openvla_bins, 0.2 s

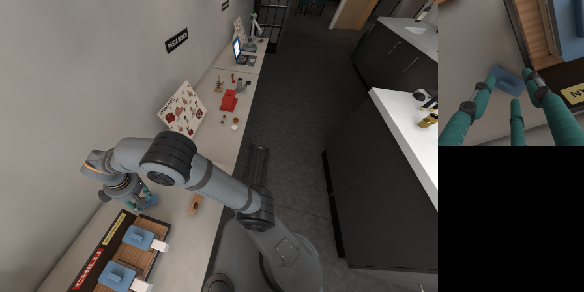R -330 235 623, -7 62 78, 10 78 -61, 50. Base. Camera 779, 0 -61 -79

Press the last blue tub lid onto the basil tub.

111 129 159 129 118 103 100 128 128 128
